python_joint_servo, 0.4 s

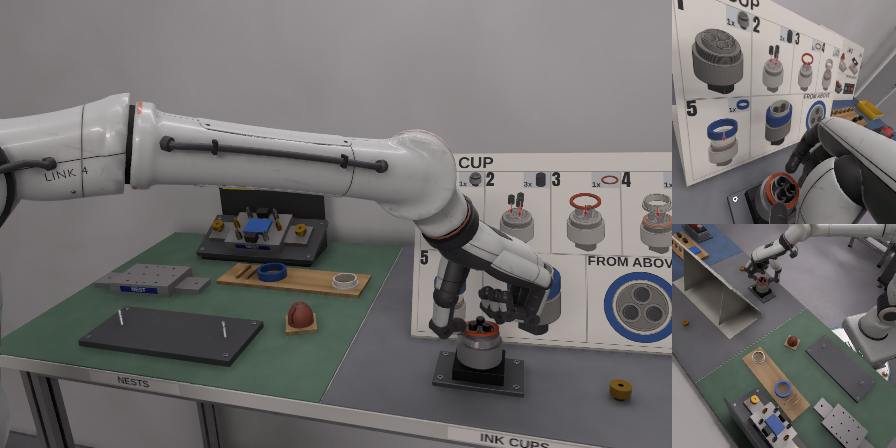R joints 31 7 96 1 48 -20, 623 -265 954, 7 14 -99, 88 -47 0, 27, tips 23 33 155, 23 102 158, 9 62 101, -14 58 90, -30 56 82. Torso joints 326. Camera -6 -560 1350, 72 62 -33, 64 -77 -6
arm.servo_j([0.550, 0.115, 1.682, 0.025, 0.831, -0.355])
arm.gripper.move(0.027)
arm.move_thumb(0.023, 0.033, 0.155)
arm.move_index(0.023, 0.102, 0.158)
arm.move_middle(0.009, 0.062, 0.101)
arm.move_ring(-0.014, 0.058, 0.090)
arm.move_little(-0.030, 0.056, 0.082)
torso.move(0.326)

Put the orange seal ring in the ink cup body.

arm.gripper.move(0.031)
arm.move_thumb(0.022, 0.029, 0.158)
arm.move_index(0.023, 0.102, 0.159)
arm.move_middle(0.009, 0.062, 0.105)
arm.move_ring(-0.014, 0.057, 0.094)
arm.move_little(-0.030, 0.055, 0.085)
